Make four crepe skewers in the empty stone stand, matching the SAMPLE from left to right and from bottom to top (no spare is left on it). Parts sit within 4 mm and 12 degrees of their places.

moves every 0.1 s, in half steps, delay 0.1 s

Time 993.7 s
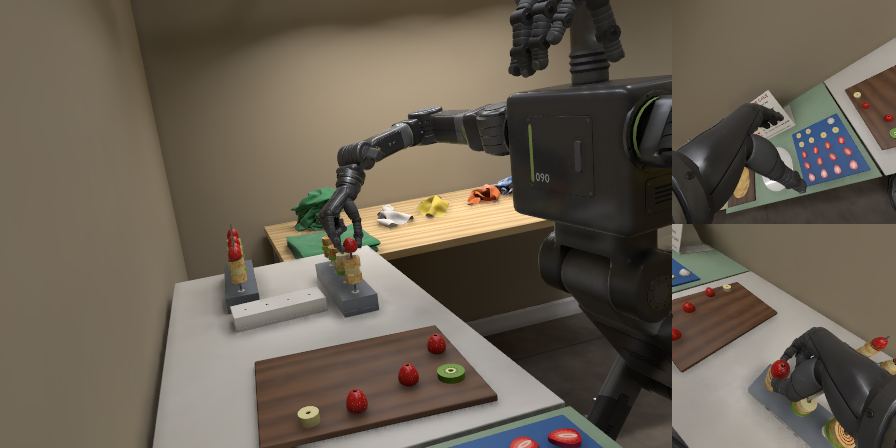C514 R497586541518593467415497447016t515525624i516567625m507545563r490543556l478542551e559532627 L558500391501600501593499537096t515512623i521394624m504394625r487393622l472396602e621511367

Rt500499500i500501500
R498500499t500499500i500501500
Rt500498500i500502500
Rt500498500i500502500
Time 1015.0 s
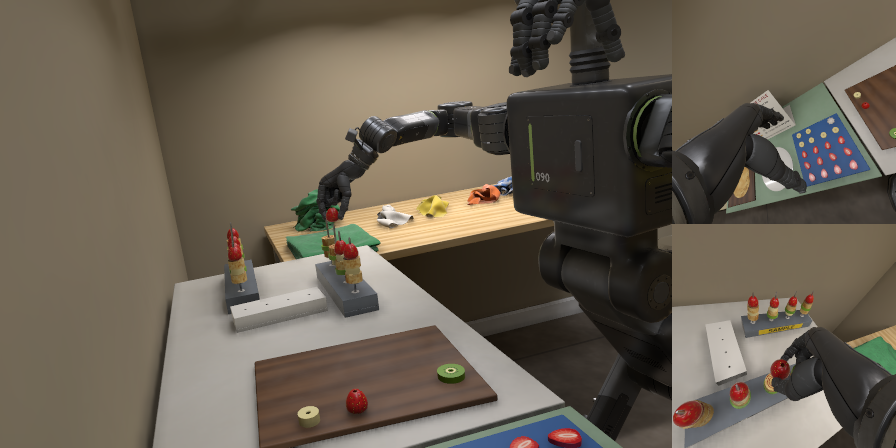C514 R489574575481593468412498547015t515526624i515568625m506545563r490542556l478542551e579530632 L558500391501600501593499537096t515512623i521394624m504394625r487393622l472396602e621511367

hold
hold
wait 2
R500504500
R500508500
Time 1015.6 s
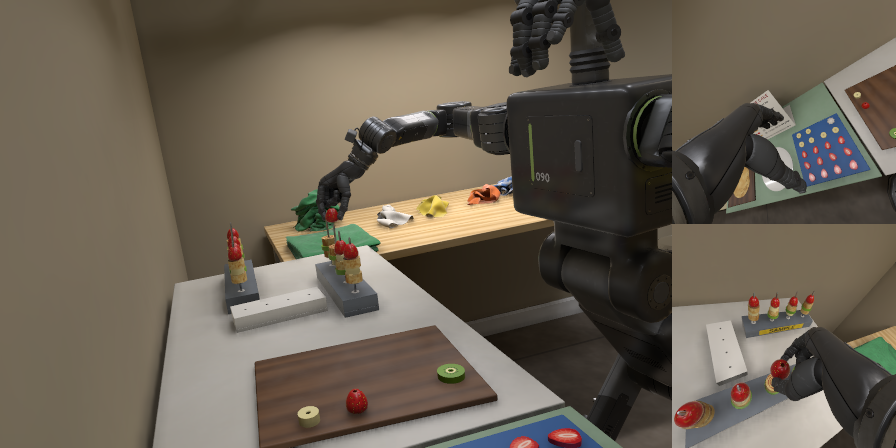C514 R489574574481593468412498547015t515526624i515568625m506545563r490542556l478542551e578530631 L558500391501600501593499537096t515512623i521394624m504394625r487393622l472396602e621511367

R498510499
R498510499
R498510499
R498508499
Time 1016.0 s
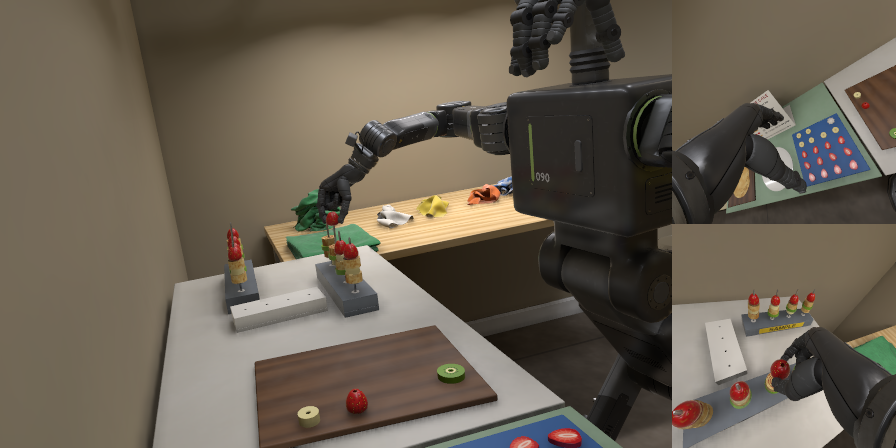C514 R489576574481593468412498547015t515526624i515568625m506545563r490542556l478542551e578530631 L558500391501600501593499537096t515512623i521394624m504394625r487393622l472396602e621511367

hold
hold
R500512500
R500528503
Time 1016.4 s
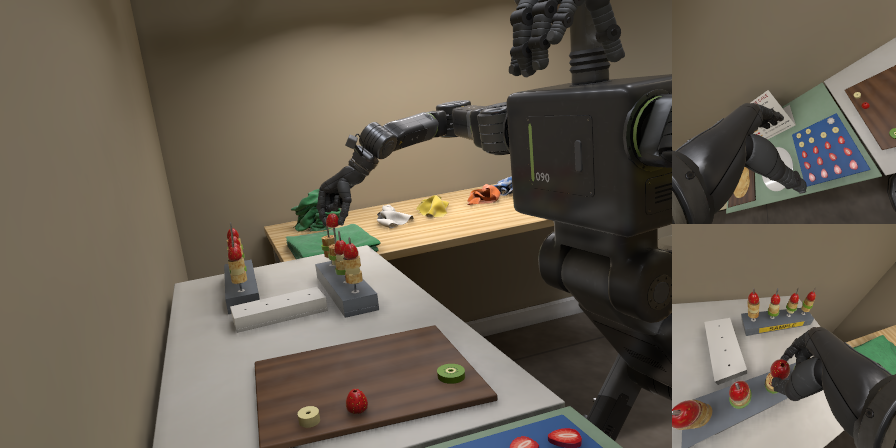C514 R489578574481593468412498547015t515526624i515568625m506545563r490542556l478542551e578530631 L558500391501600501593499537096t515512623i521394624m504394625r487393622l472396602e621511367

R498546506
R497552508
R499542504
R499526502
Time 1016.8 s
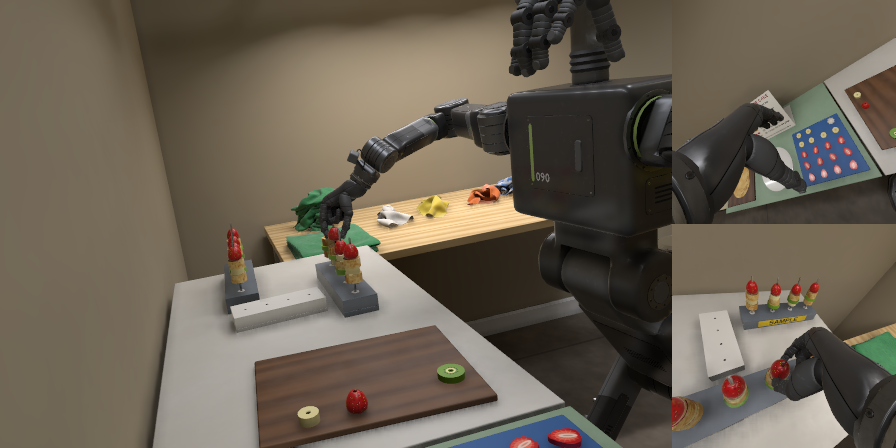C514 R489588576481593468412498547015t515526624i515568625m506545563r490542556l478542551e578529631 L558500391501600501593499537096t515512623i521394624m504394625r487393622l472396602e621511367

hold
R500502497
hold
R500500497t500508498i501492498r500501500
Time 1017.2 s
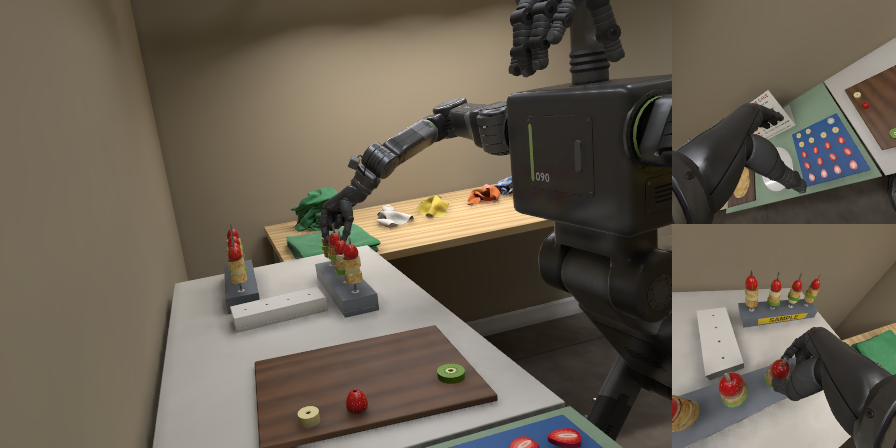C514 R489590576481593468412498547015t515526624i515568625m506545563r490542556l478542551e577529631 L558500391501600501593499537096t515512623i521394624m504394625r487393622l472396602e621511367

Rt500503499i500497499
Rt500499500i500501500r500499500
R498500499t500499500r500499500
Rt500498500i500502500
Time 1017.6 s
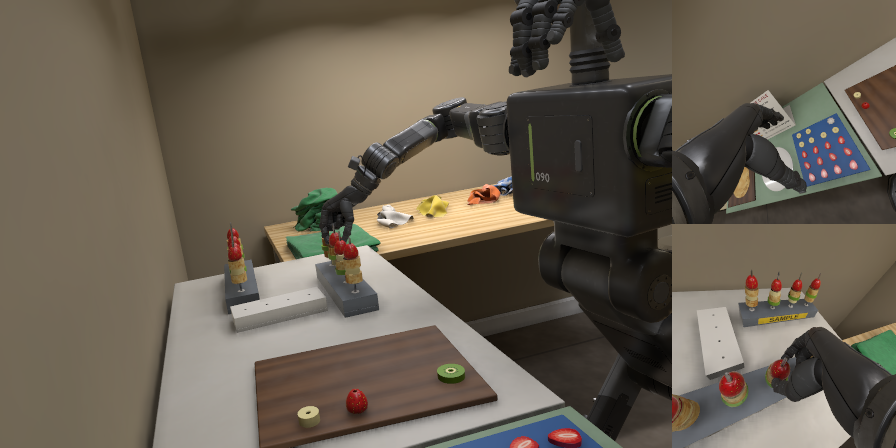C514 R489590576481593468412498547017t515525624i515569625m506545563r490542556l478542551e577529631 L558500391501600501593499537096t515512623i521394624m504394625r487393622l472396602e621511367

Rt500498500i500502500
Rt500494500i500505500m500500502r500500501l500499501
Rm500499506r500498503l500499503
Rm500500506r500499506l501498506
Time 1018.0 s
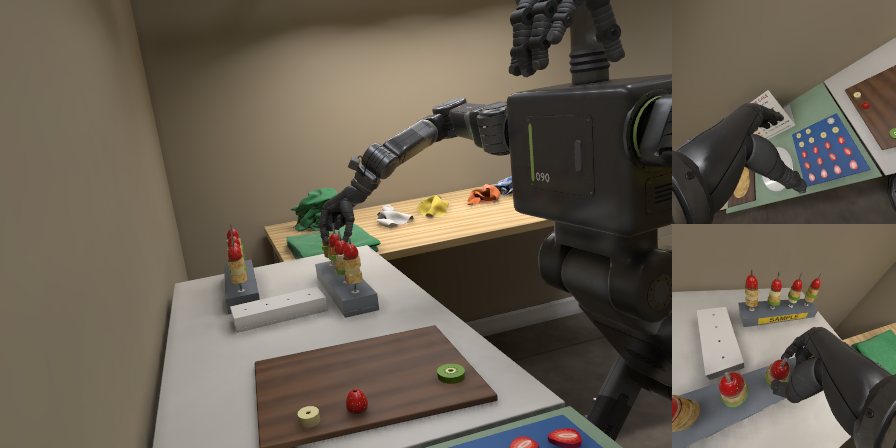C514 R489590576481593468412498547023t514521624i515573625m506545564r490541557l478541551e577529631 L558500391501600501593499537096t515512623i521394624m504394625r487393622l472396602e621511367

Rm500500506r500499504
Rm500500505l500500502
Rm500499504r500500502l500500502
Rm500500502l500499502
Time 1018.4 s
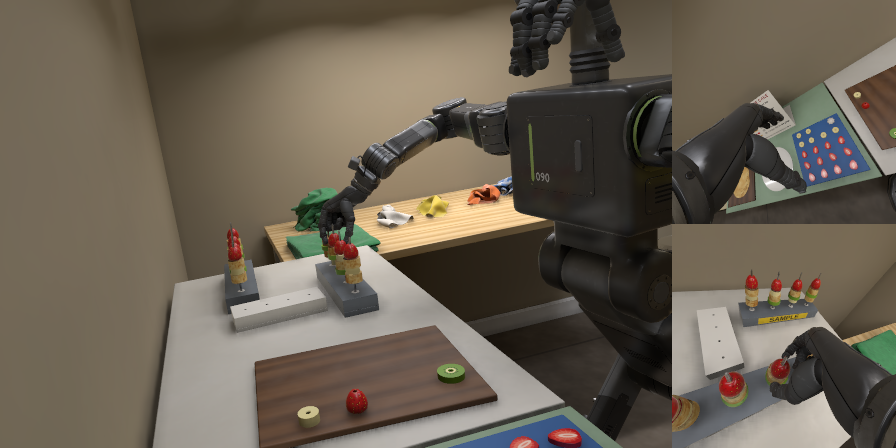C514 R489590576481593468412498547026t514518624i515575625m506544572r490540562l478540556e577529631 L558500391501600501593499537096t515512623i521394624m504394625r487393622l472396602e621511367

Rm500500501r500500502l501499503
Rm500500501r500500502
Rr500500502
Rr500500502
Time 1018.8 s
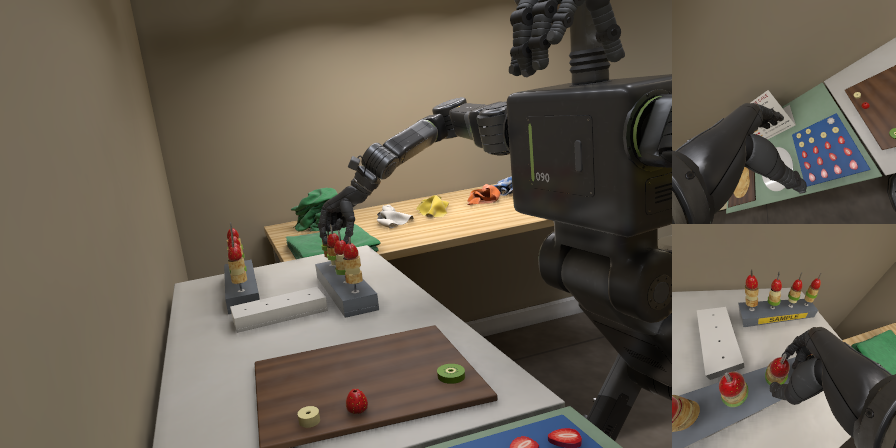C514 R489590576481593468412498547026t514518624i515575625m506543574r490540564l479539559e577529631 L558500391501600501593499537096t515512623i521394624m504394625r487393622l472396602e621511367

R500484497
R500460497
R496432489e504508501
R494412475500496500500
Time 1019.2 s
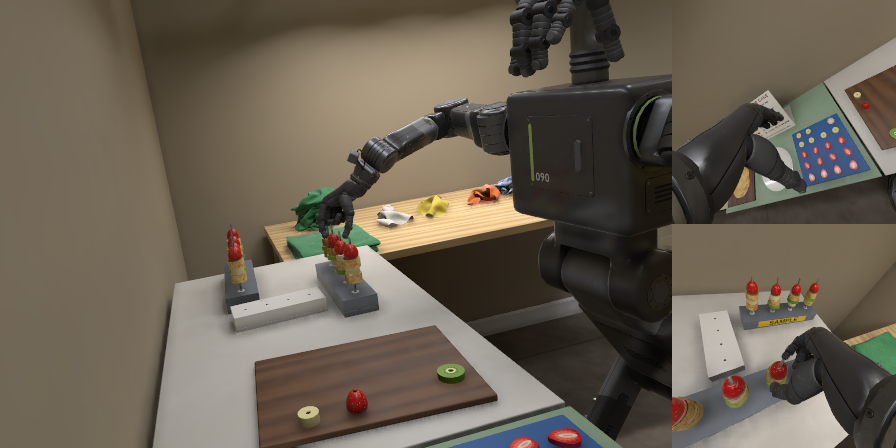C514 R489586575481593468412498547026t514518624i515575625m506543574r490540566l479539559e578529631 L558500391501600501593499537096t515512623i521394624m504394625r487393622l472396602e621511367

R489418446500490500500
R483438417501486498500
R482466395501484498500
R482488388500484500500
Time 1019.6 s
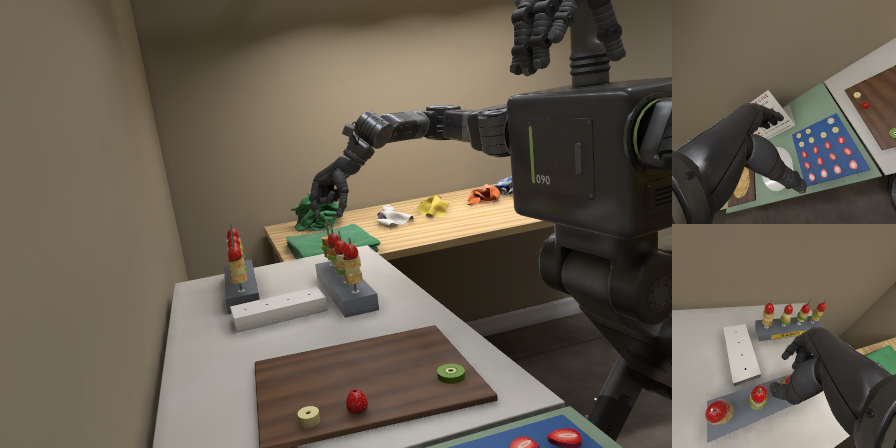C514 R486569562483593467408498540026t514518624i515575625m506543574r490540566l479539559e569531630 L558500391501600501593499537096t515512623i521394624m504394625r487393622l472396602e620511368

R484502387500482500500e401504462
R488510387500482500500e402504457
R491516390500482500500e408504452
R494522390500482500500
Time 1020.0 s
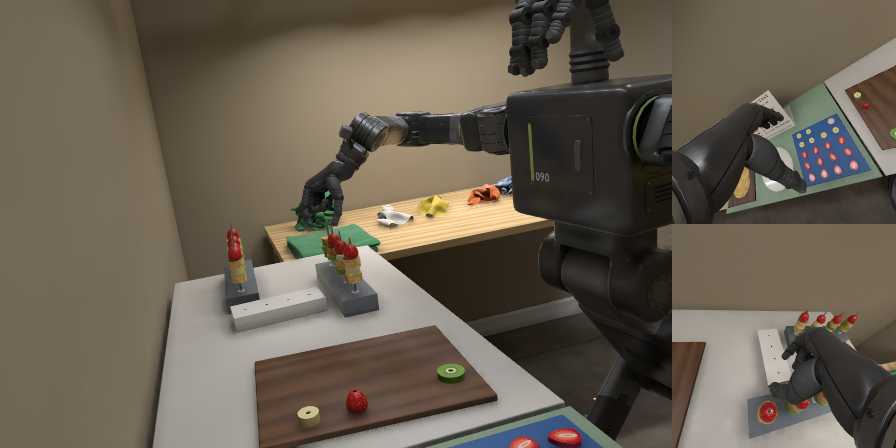C514 R484570538488593465404498528026t514518624i515575625m506543574r490540566l479539559e548532622 L558500391501600501593499537096t515512623i521394624m504394625r487393622l472396602e621511367

R495522391499484502500
R497528392499484502500
R500530392500482500500
R501532393500482500500
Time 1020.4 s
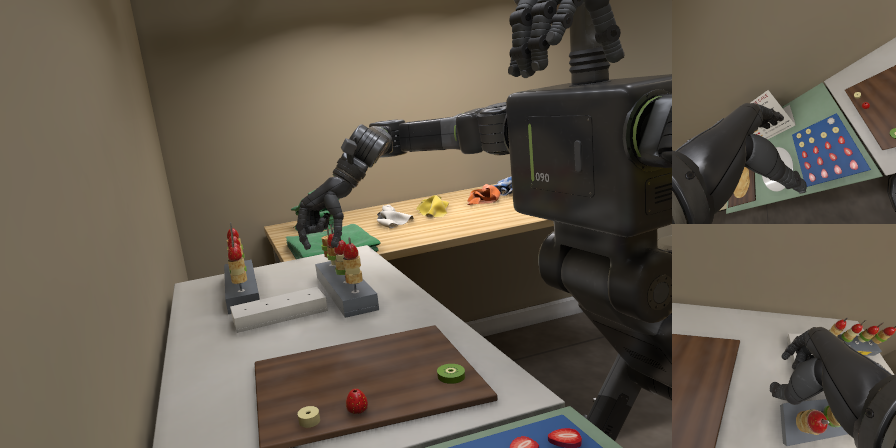C514 R483576515492593464401498515026t514518624i515575625m506543574r490540566l479539559e530535608 L558500391501600501593499537096t515512623i521394624m504394625r487393622l472396602e621511367

R503532394499484502500e441516419
R503532394499484502500
R507530392500482500500
R509532393500482500500
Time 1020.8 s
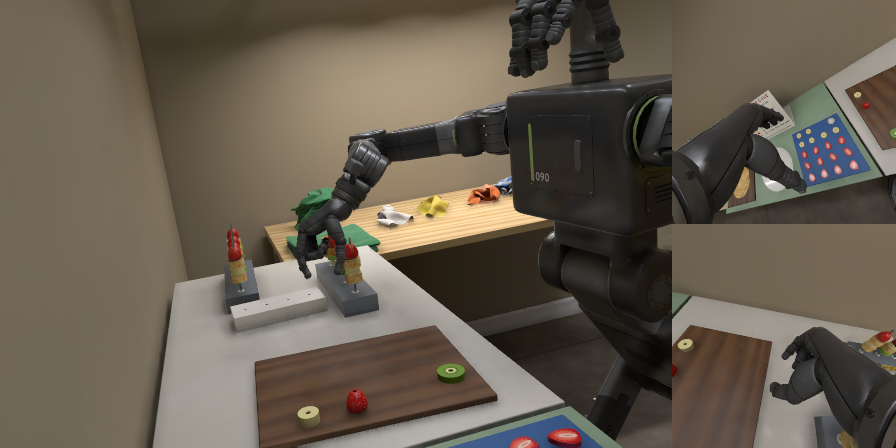C514 R484583492497593463400498502026t514518624i515575625m506543574r490540566l479539559e516539591 L557500390501600501593499537096t515512623i521394624m504394625r487393622l472396602e621511367

R511534393499484502500
R513534397499484502500
R515534398498484499500
R515534398500484500500
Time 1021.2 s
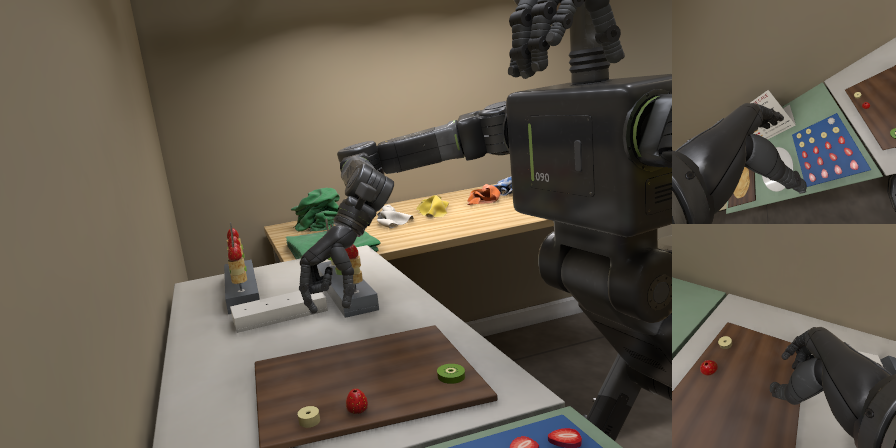C514 R486591468502593463401498490026t514518624i515575625m506543574r490540566l479539559e509544571 L557501390501600501593499537096t515512623i521394624m504394625r487393622l472396602e621511367

R517536399499484502500
R518536398499484502500
R516532409499484502500
R517528425497486500500
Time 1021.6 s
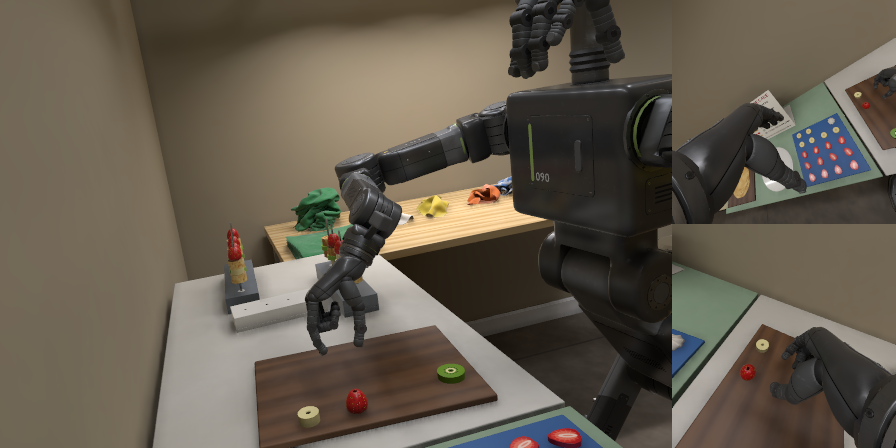C514 R490599446507593464403498478026t514518624i515575625m506543574r490540566l479539559e507549551 L557501390501600501593499537096t515512623i521394624m504394625r487393622l472396602e621511367

R513522444497490500500
R511512463499494502500
R507506480
hold
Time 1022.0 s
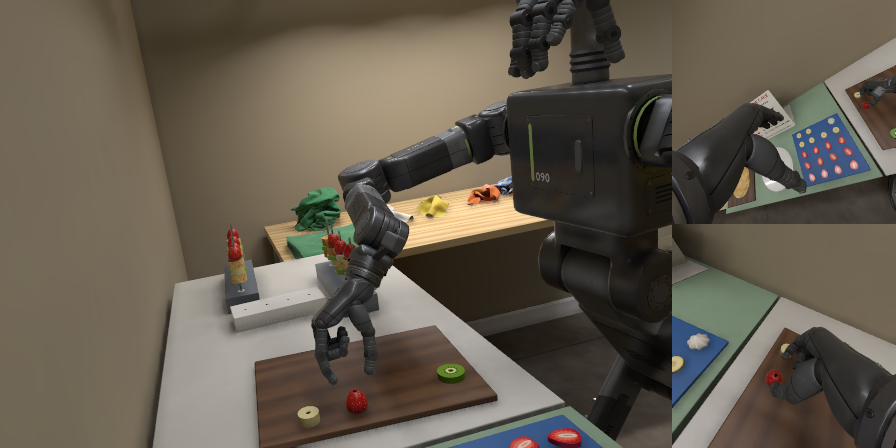C514 R493603434509593464404498471026t514518624i515575625m506543574r490540566l479539559e508552539 L557501390501600501593499537096t515512623i521394624m504394625r487393622l472396602e621511367

hold
R500496503
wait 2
R502496504
R502496507
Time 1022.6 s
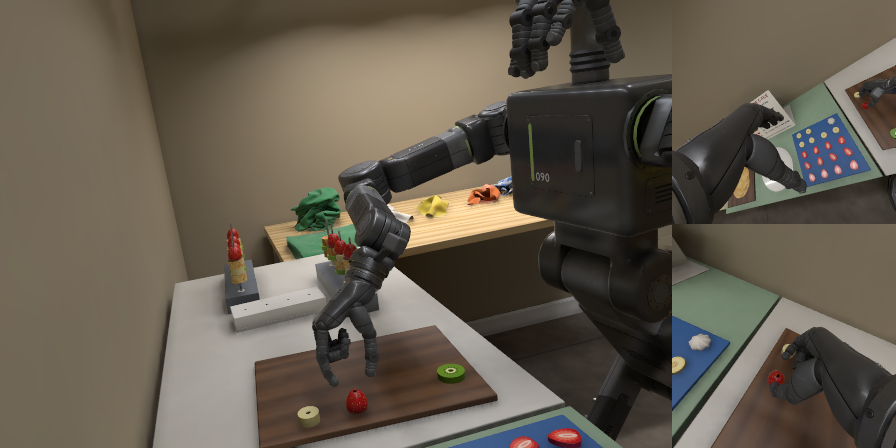C514 R493604434509593464404498471026t514518624i515575625m506543574r490540566l479539559e508552538 L557501390501600501593499537096t515512623i521394624m504394625r487393622l472396602e621511367

R501496506
hold
hold
R502514501
R502532501
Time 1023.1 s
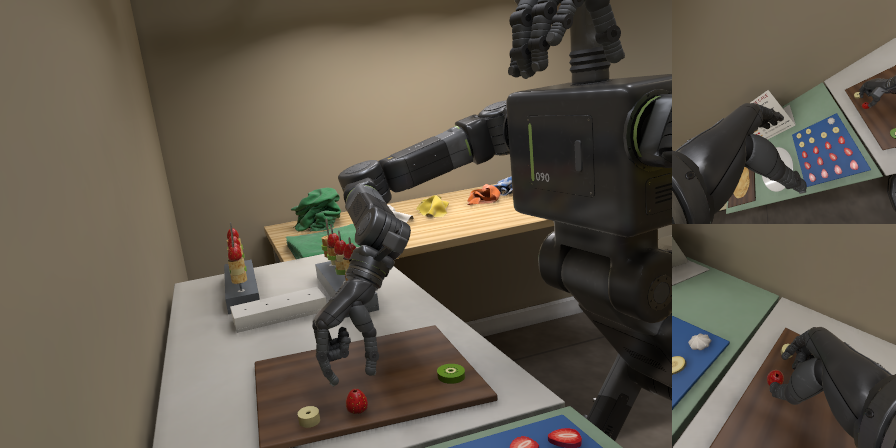C514 R493603434509593464404498471026t514518624i515575625m506543574r490540566l479539559e508552539 L557501390501600501593499537096t515512623i521394624m504394625r487393622l472396602e621511367

R502542504
R502542504
R503532502
R502520501t500503500i500497500
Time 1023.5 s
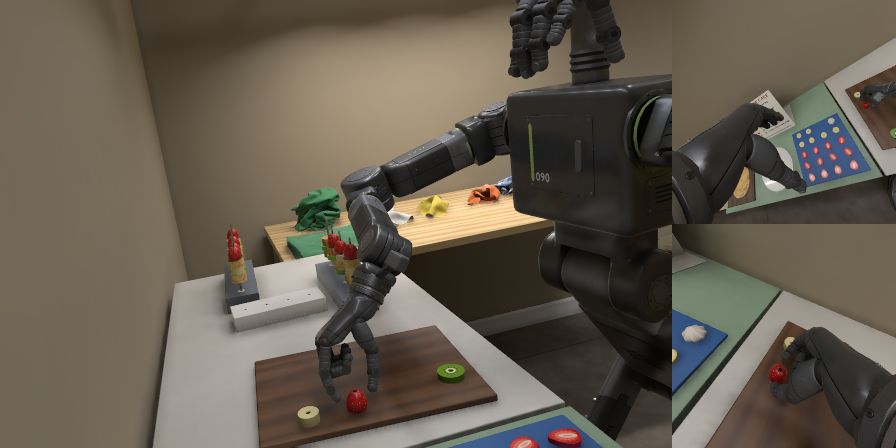C514 R493612435509593464404498471026t514518624i515575625m506543574r490540566l479539559e510557538 L557501390501600501593499537096t515512623i521394624m504394625r487393622l472396602e621511367

R500510503500500500500t500509500i500492500
Rt500503500i500496500
Rt501506499i501494499m500500499r500500499l500501499
Rt500502500i500497500m500500501r499500500l500501500
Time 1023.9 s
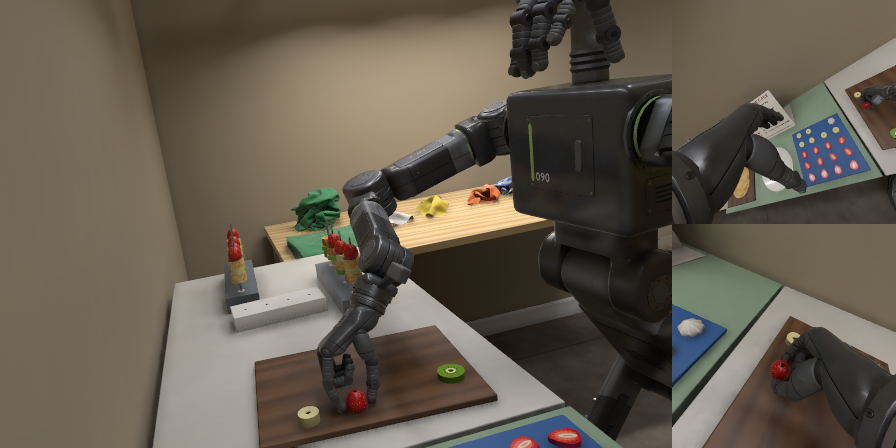C514 R493615434509593464404498471018t515524625i515570625m506543574r490540566l479539559e510558538 L557501390501600501593499537096t515512623i521394624m504394625r487393622l472396602e621511367

Rt500504500i500496500m500500501
Rt500502500i500498500m500501500
Rt501507498i501493498m500500497r500501498l500500498
Rt501510497i501490497r501500497
R500496503m500500497l501500497
R501476508t501511498i501489498m500500497r500500497
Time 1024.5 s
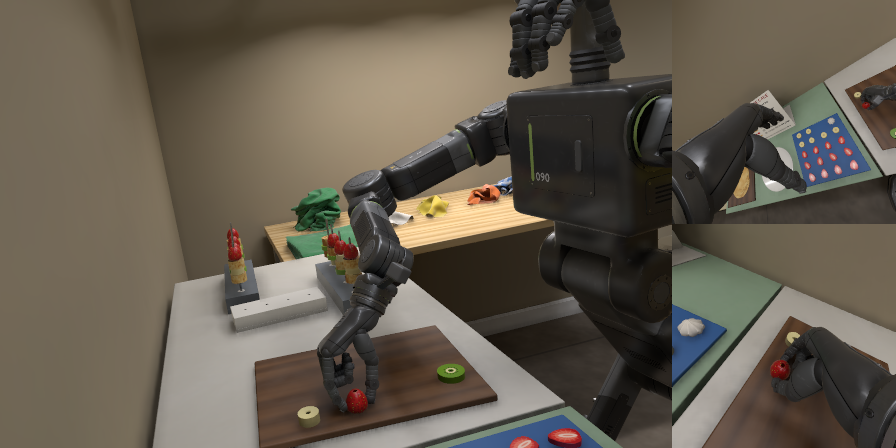C514 R493615435509593464404498471015t515526624i515567625m506543572r490540564l479540557e510558538 L557501390501600501593499537096t515512623i521394624m504394625r487393622l472396602e621511367

R500452520500502500500m500500497r500500497l501501498
R498436546500506500500m500500497r500500497l500500498
R497430573500508500500m500500497r500500497l500500498
R496436590500510500500
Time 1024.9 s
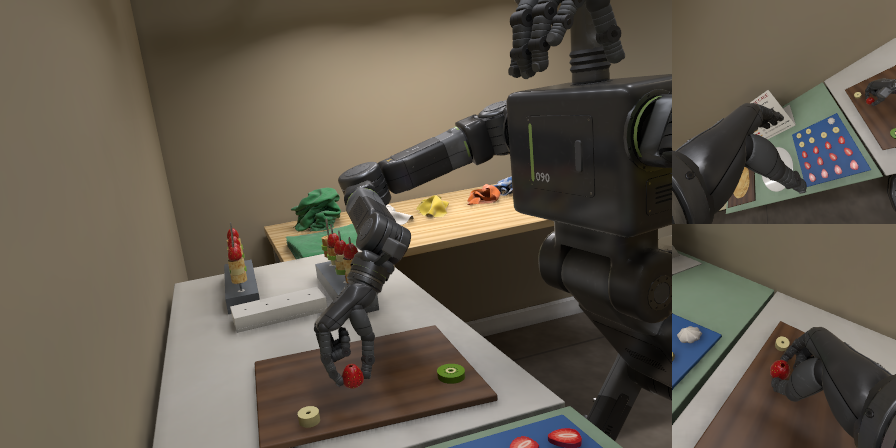C514 R493605441508593464403498474015t515526624i515567625m507544568r490540560l479540555e508554543 L557501390501600501593499537096t515512623i521394624m504394625r487393622l472396602e621511367

R495444599500512500500m500500497r500501497l500501498
R495452605500512500500
R498458604501512498500
R497462606501512498500m500501498r499501499l500501499
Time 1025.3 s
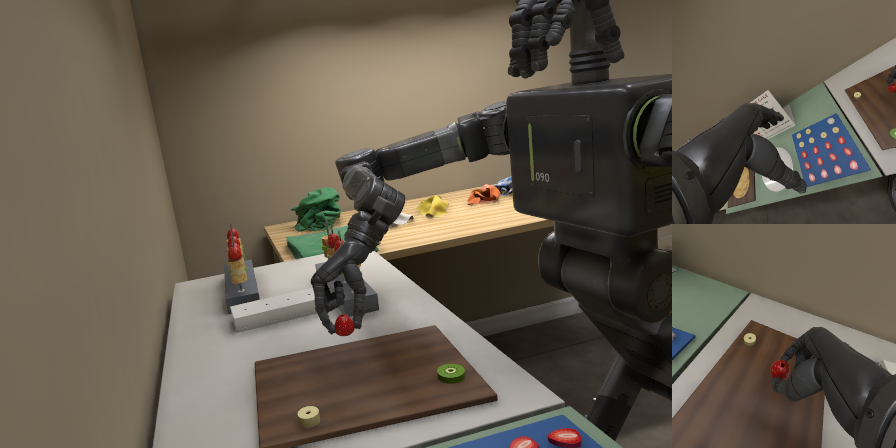C514 R491594462504593463402497482015t515526624i515567625m507544565r491541557l479541552e507548561 L557501390501600501593499537096t515512623i521394624m504394625r487393622l472396602e621511367

R496462608500514500500
R496466608500514500500
R495468609501512498500t500511497i502489497r500502499l500500499
R495468609501512498500e545472595
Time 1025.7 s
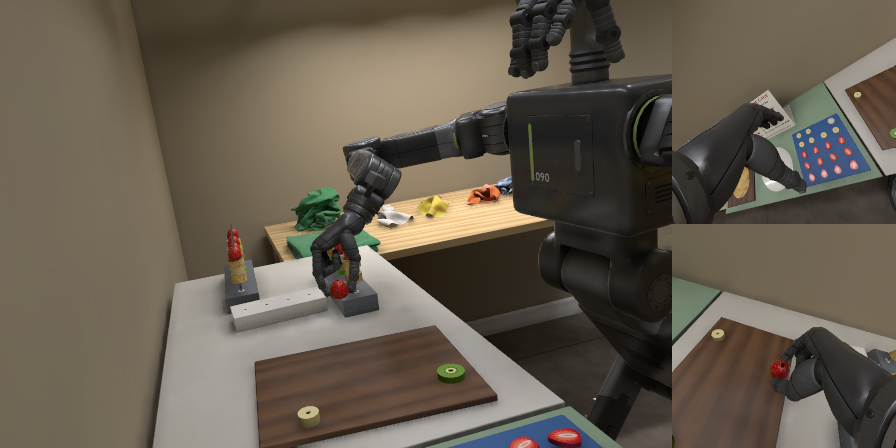C514 R490586484500593463400497492015t515526624i515567625m507545563r490542557l478542552e512543581 L557501390501600501593499537096t515512623i521394624m504394625r487393622l472396602e621511367

R496470608500514500500e552470590
R496472608500514500500
R495472609501512498500
R495474609501512498500
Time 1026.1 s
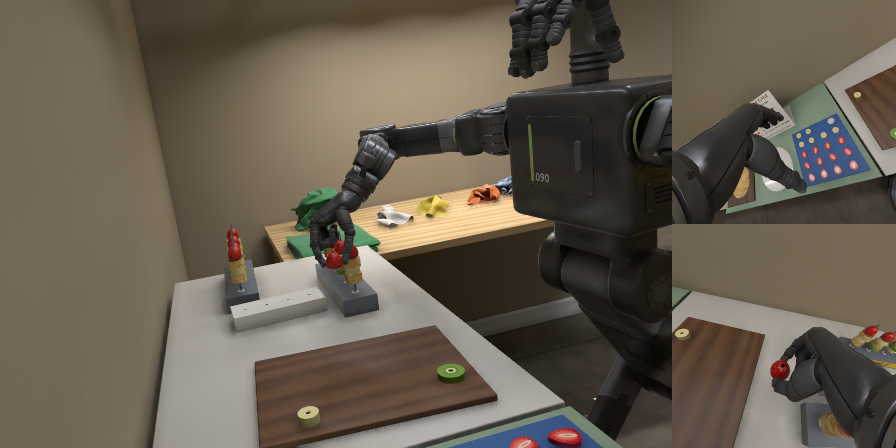C514 R489580507497593463400497502015t514526624i515567625m507545563r490543556l478542551e523537602 L558500391501600501593499537096t515512623i521394624m504394625r487393622l472396602e621511367

R495476609500514500500
R496480610500514500500
R496482610500514500500
R496484608500514500500
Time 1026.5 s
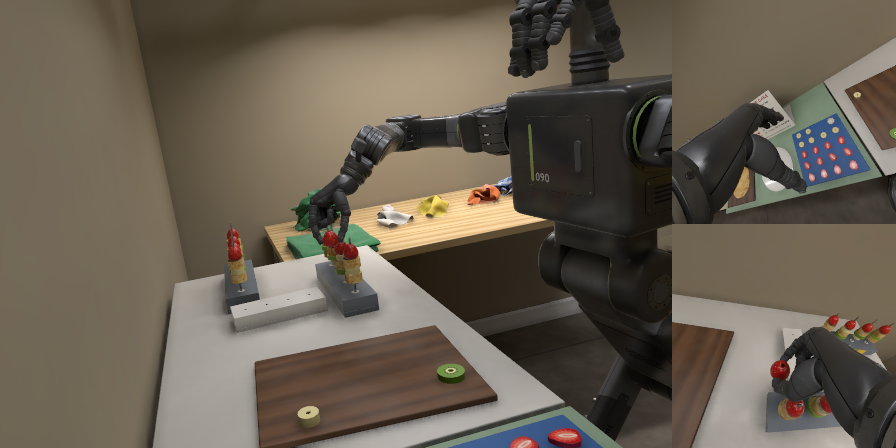C514 R488575531493593463401498513015t514526624i515567625m507545563r490543556l478542551e542534618 L558500391501600501593499537096t515512623i521394624m504394625r487393622l472396602e621511367

R495486609501514498500
R493488608501514498500
R493490605500514500500
R491492607500514500500e579500522
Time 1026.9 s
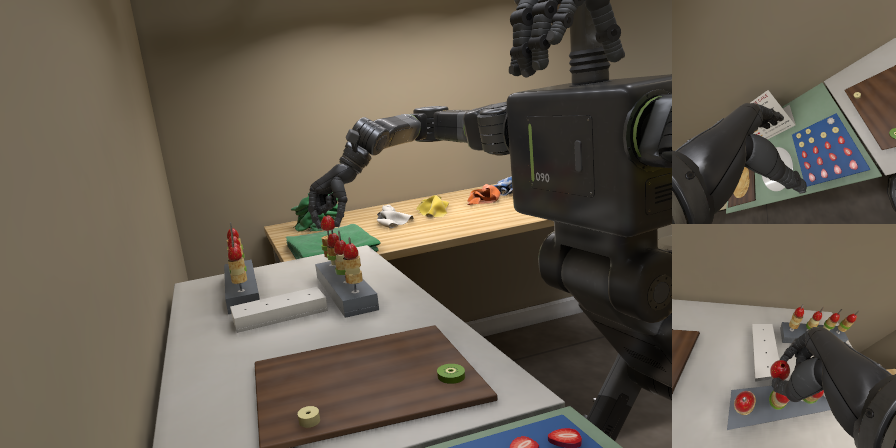C514 R486573555490593464403498523015t514526624i515567625m507545563r490543556l478542551e561531628 L558500391501600501593499537096t515512623i521394624m504394625r487393622l472396602e621511367

R491494607500514500500e573500516
R493498605500514500500e567494511
R495502602501512498500e554494506
R496502590501512498500e546500505
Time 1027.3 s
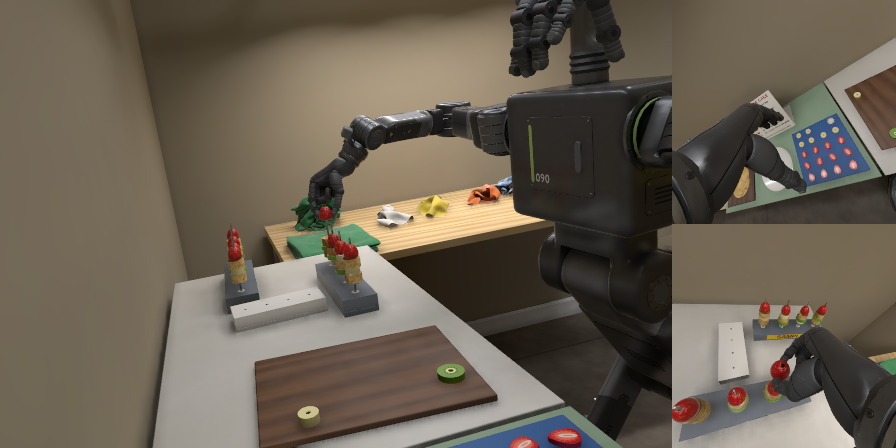C514 R485572578486593465405498533015t514526624i515567625m507545563r490543556l478542551e577530631 L558500391501600501593499537096t515512623i521394624m504394625r487393622l472396602e620511368

R496504575500510500500
R496506555502508501500t502511497i501490497
R498504536
R498500516
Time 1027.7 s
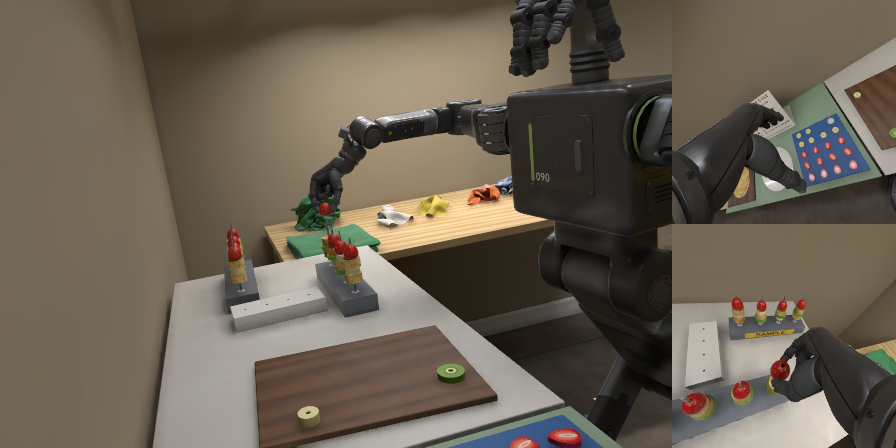C514 R484573593484593466408498539015t515526624i515567625m507545563r490543556l478542551e585529632 L558500391501600501593499537096t515512623i521394624m504394625r487393622l472396602e621511367

R499498504500502500500
hold
hold
hold
hold
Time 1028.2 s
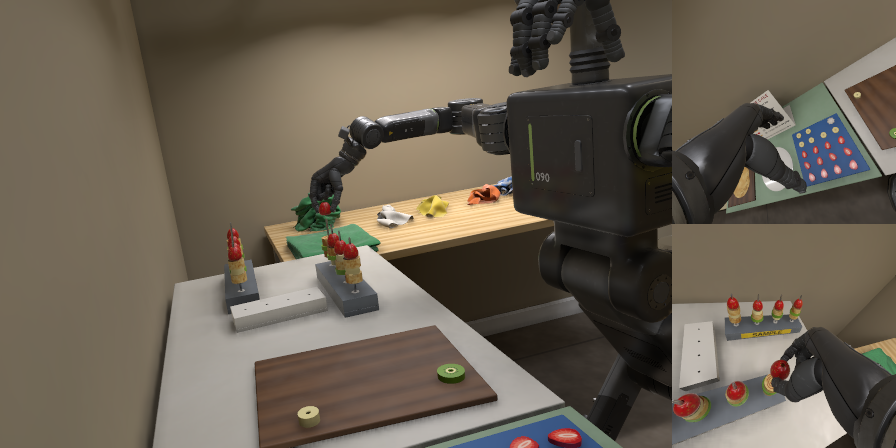C514 R484573594483593467408498539015t515526624i515567625m507545563r490543556l478542551e586529632 L558500391501600501593499537096t515512623i521394624m504394625r487393622l472396602e621511367

R496500495
R495502494
hold
hold
hold
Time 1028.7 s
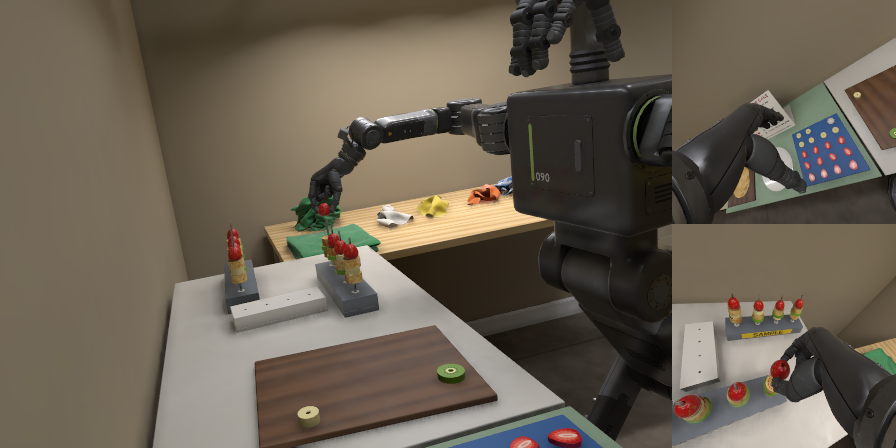C514 R483574594483593467408498539015t515526624i515567625m507545563r490543556l478542551e585529632 L558500391501600501593499537096t515512623i521394624m504394625r487393622l472396602e621511367

hold
R498504499
R498508499
R500510497
R500510497t500511498
R500510497
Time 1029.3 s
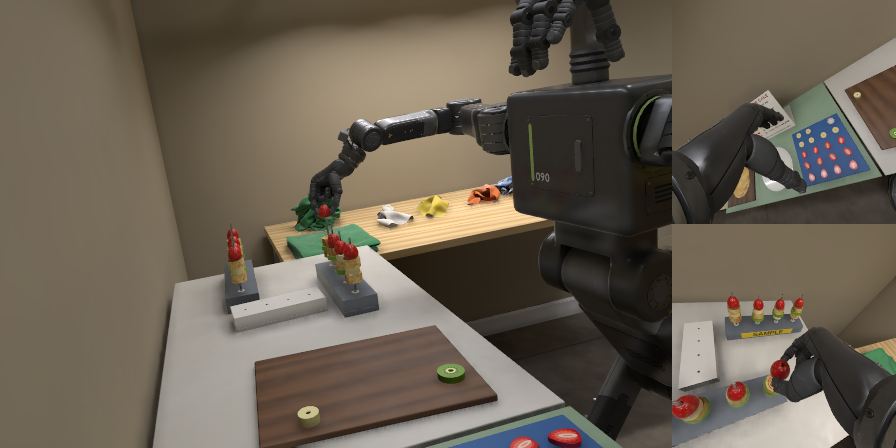C514 R483575594483593467408497539015t515526624i515567625m507545563r490543556l478542551e585529632 L558500391501600501593499537096t515512623i521394624m504394625r487393622l472396602e621511367

R498508499
hold
hold
hold
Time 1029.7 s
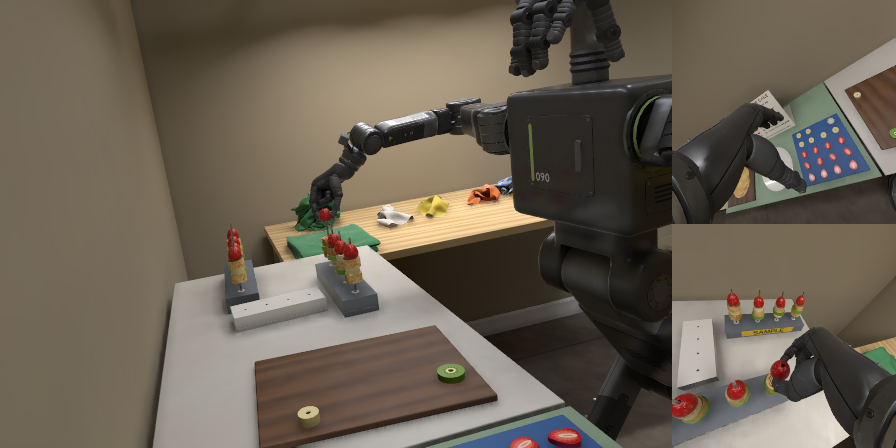C514 R483577594483593467408498539015t515526624i515567625m507545563r490543556l478542551e585529632 L558500391501600501593499537096t515512623i521394624m504394625r487393622l472396602e621511367

R500510497
R501526498
R501540498
R498546499
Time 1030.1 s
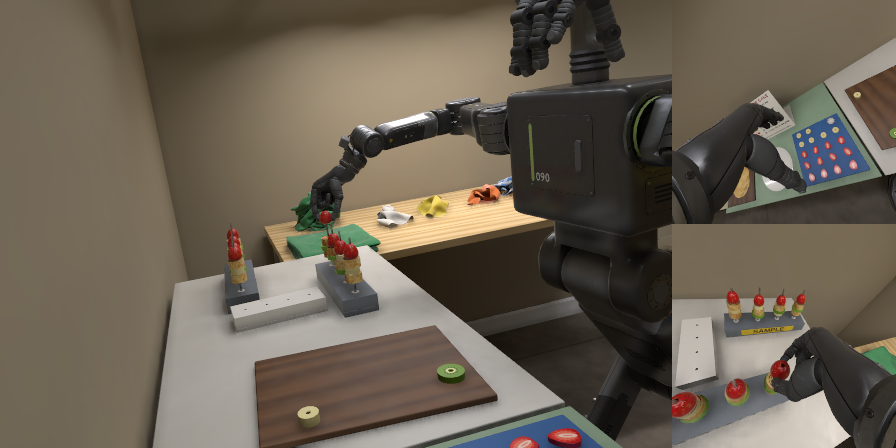C514 R484580594483593467408498539015t515526624i515567625m507545563r490543556l478542551e585529632 L558500391501600501593499537096t515512623i521394624m504394625r487393622l472396602e621511367

R498538499
R498524499t500508498i501492498e497508500
R500510497t500503500i500497500
R500504497t500499500i500501500
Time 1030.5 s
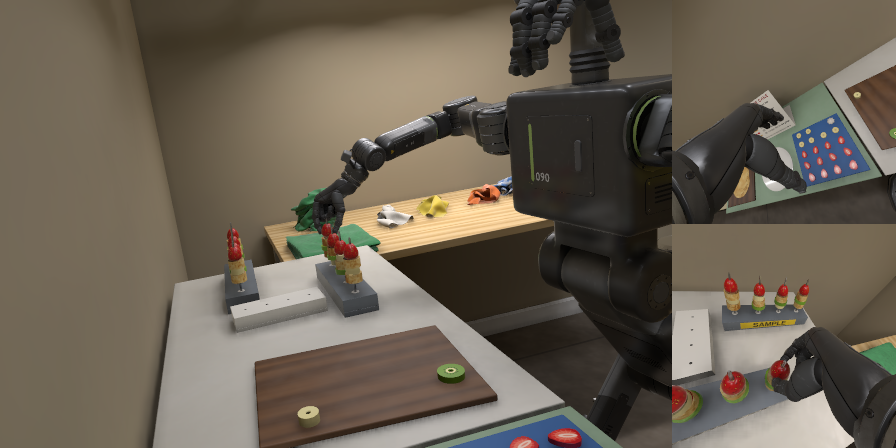C514 R484588594483593467408498539015t514526624i515567625m507545563r490543556l478542551e584529632 L558500391501600501593499537096t515512623i521394624m504394625r487393622l472396602e621511367

Rt500499500i500501500
Rt500498500i500502500
Rt500498500i500502500
Rt500495500i500505500m500500502r500499501l500499501
Ri500505500m500499506r500499502
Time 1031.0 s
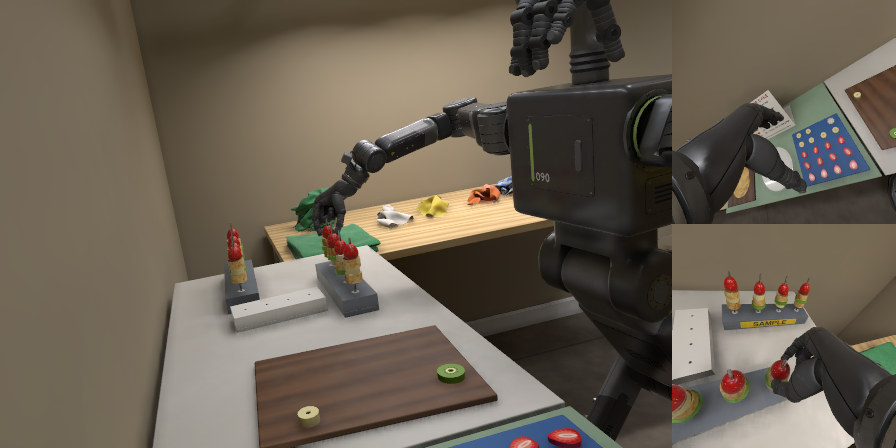C514 R484589594483593467408498539020t514523624i515570625m507545563r490543556l478542551e584529632 L558500391501600501593499537096t515512623i521394624m504394625r487393622l472396602e621511367

Rr500498506l501498505
Rt501498500m500500506r500499504l501499504
Rm500500506r500499506
Rr500499505l500500502
